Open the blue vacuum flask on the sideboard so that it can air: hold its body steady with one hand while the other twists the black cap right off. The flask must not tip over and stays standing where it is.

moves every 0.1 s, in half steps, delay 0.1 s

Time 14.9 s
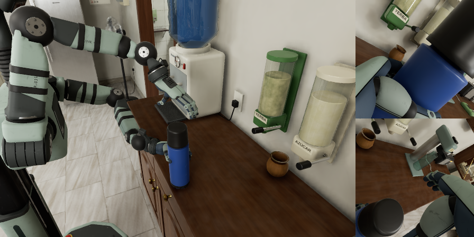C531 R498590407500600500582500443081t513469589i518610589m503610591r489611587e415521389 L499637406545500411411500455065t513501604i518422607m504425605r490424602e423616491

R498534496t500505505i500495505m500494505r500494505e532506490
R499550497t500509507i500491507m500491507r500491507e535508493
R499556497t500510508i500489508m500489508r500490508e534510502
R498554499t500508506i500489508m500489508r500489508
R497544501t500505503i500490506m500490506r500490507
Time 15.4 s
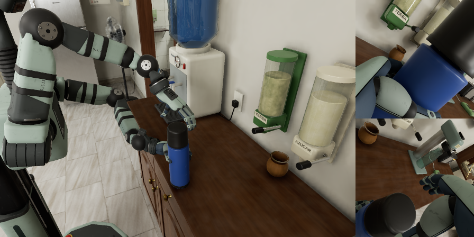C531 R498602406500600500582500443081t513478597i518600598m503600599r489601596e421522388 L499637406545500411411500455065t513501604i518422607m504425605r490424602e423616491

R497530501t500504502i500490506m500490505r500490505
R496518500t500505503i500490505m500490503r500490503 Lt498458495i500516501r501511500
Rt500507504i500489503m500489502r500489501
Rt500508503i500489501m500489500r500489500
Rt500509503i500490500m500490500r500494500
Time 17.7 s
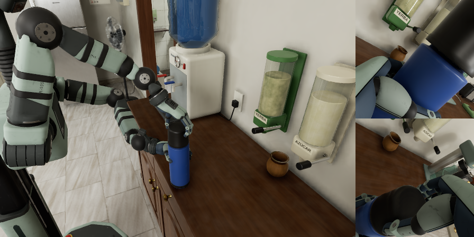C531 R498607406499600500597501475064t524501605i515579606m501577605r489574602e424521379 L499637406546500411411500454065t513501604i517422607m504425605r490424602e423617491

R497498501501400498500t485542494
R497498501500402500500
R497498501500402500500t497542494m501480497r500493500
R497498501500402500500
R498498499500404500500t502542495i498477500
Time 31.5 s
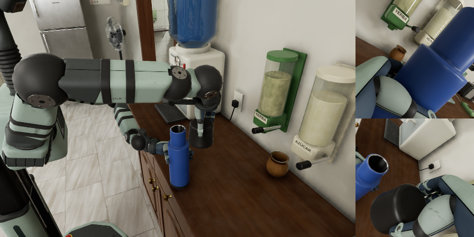C531 R518592382499600500524500597065t514503605i518582606m503579605r490577602e444536339 L499637406545500411411500455081t512510603i517409603m503415606r489415603e422617491

R506596490500524500500e516520489 L493498512t499511494m500488493r500488494
R498598499501524498500e516522489 L484498525t497510494i500490493m500489492r500489493
R496600502499524497500t501541492e520524494 L474498545t499507495m500492494r500491494
R496598502498524499500 L467496560t501504497
R496598502500526500500 L463492571i500501500
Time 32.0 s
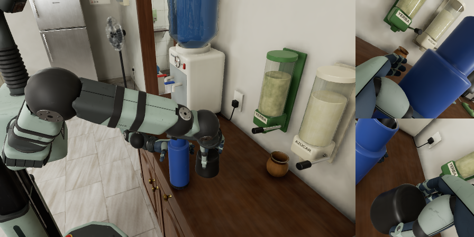C531 R521617378500600500545500590065t514503605i518582606m503579605r490577602e448541337 L496637411545500411411500455081t511526595i518391591m503396596r489396594e420616496

R497602501500526500500 L462490576i500502502
R497598501501522498500 L461488574i500503502
R497594501501516498500 L462486573i500503502
R497580501500510500500 L463484567i500503502
R497562501 L468484558
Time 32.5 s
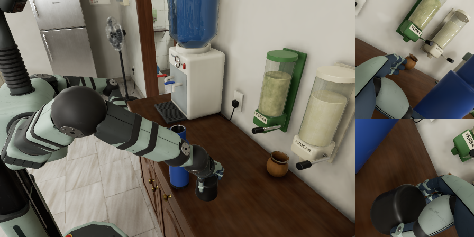C531 R521644378500600500562500579065t512503605i518582606m503579605r490577602e456550337 L487635430545500411411500455081t513527594i518393592m503394595r489394592e410611513

R498540503 L476486542e468488532
R499520502 L485492524
R497508501 L491496511
hold
hold
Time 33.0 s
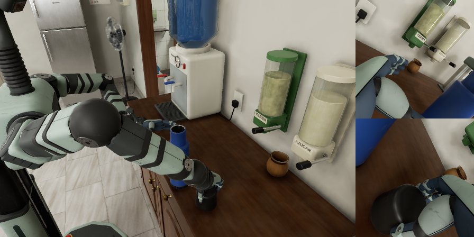C531 R521654378499600500563500578065t512503605i518582606m503579605r490577602e461556338 L482632439545500411411500455081t513527594i518395593m503394595r489394592e403608520

hold
hold
L497498501
R497496501
L494498501
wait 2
L497498501
hold
R499502502
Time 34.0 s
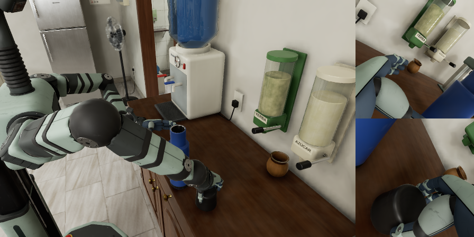C531 R521654378499600500563500578065t512503605i518582606m503579605r490577602e461556338 L482632439545500411411500455081t513527594i518395593m503394595r489394592e403608520

R497506501
R497510501
R497510501
R497510501
R497508501
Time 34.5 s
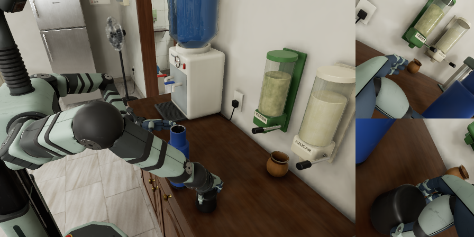C531 R521657378499600500563500578065t512503605i518582606m503579605r490577602e461557339 L482632439545500411411500455081t513527594i517395593m503394595r489394592e403608520

R497508501
R497510501
R497498501
hold
hold
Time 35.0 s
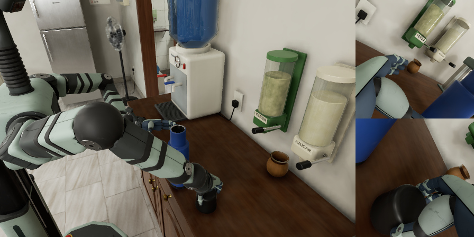C531 R521657378500600500563500578065t512503605i518581606m503579605r490577602e462558339 L482632439545500411411500455081t513527594i518395593m503394595r489394592e403608520

hold
R496498500
hold
Rt500522499i499487502m501492500
Rt501500500i500499500m500499500
Rt500499500i500501500m500501500r500501500
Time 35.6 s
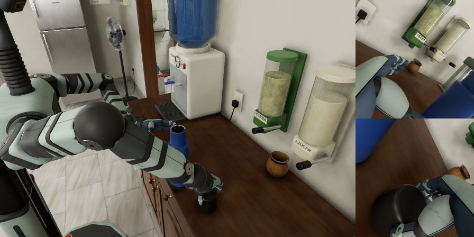C531 R521658379499600500563500578065t512503605i518582606m503579606r490577602e462558339 L482632439545500411411500455081t513527594i518395593m503394595r489394592e403608520

hold
Rt500501500i500501500m500501500r500502500
Rt500501500m500502500r500502500
Rt500496500i500503499m500506500r500506500
Rt500489498i500509496m500509500r500509500
Rt501485497i500514493m500511498r500512498
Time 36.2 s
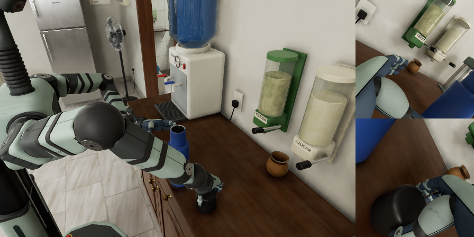C531 R521658378499600500563500578075t512497605i518586605m503584606r489582602e462558339 L482632439545500411411500455081t513527594i518395593m503394595r489394592e403608520

Rt501490497i500509495r500510498
Ri500503498
Ri500499501r500503499
R497488501i500498501
R497472501i500497502
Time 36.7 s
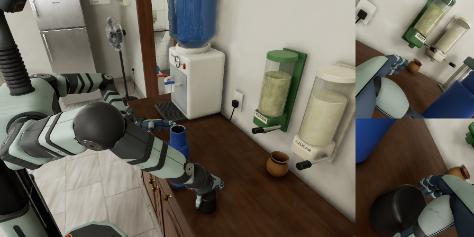C531 R521657378499600500563500578081t513485601i518596601m503594604r489594600e462558339 L482632439545500411411500455081t513527594i518395593m503394595r489394592e403608520

R495450497
R492424495
R488410493
R485408486
R483424485
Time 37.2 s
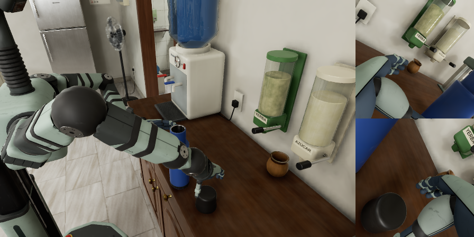C531 R520641377500600500563500578081t513485601i518593602m503594604r489594600e455549337 L482632439545500411411500455081t513527594i518395593m503394595r489394592e403608520

R485448486
R489470491
R495488497
hold
hold
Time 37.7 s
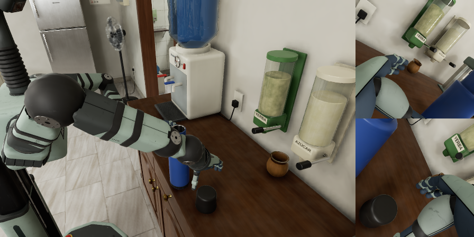C531 R518631374499600500563500578081t513485601i518593602m503594604r489594600e448542335 L482632439545500411411500455081t513527594i518395593m503394595r489394592e403608520

hold
hold
hold
hold
hold
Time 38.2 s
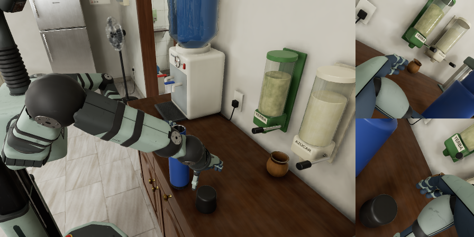C531 R518631374499600500563500578081t513485601i518593602m503594604r489594600e448542335 L482632439545500411411500455081t513527594i518395593m503394595r489394592e403608520

hold
hold
hold
hold
hold
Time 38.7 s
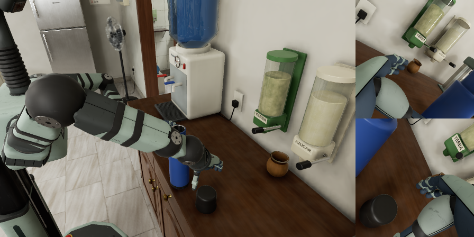C531 R518631374499600500563500578081t513485601i518593602m503594604r489594600e448542335 L482632439545500411411500455081t513527594i518395593m503394595r489394592e403608520

done
